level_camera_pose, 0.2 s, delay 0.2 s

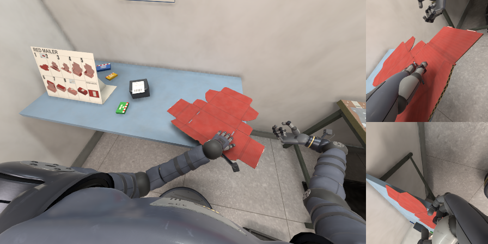R 506 538 367, -68 -31 66, -23 95 22, 16, tips 17 25 106, 17 69 108, 6 43 75, -10 40 66, -21 39 60. L 190 621 255, -2 100 8, -71 4 -70, 29, tips 55 -104 74, 26 -143 96, 4 -153 102, -18 -145 97, -40 -123 85. Base. Camera 1406, 0 82 57, 100 0 0
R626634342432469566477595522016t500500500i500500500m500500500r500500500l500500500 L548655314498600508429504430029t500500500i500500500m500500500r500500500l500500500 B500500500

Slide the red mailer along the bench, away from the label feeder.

R627635342432469566477595522017 L550657311495600504427499432015i501500500m506513512
